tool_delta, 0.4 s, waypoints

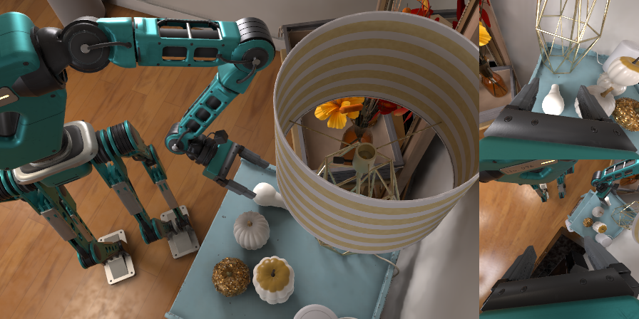R -425 452 271, 0 100 0, 94 0 35, 94. L -64 1007 441, 83 43 -35, -39 0 -92, 75. Camera 1809, -9 89 44, 99 10 0

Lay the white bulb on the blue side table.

R500500500 L517500485499501499500
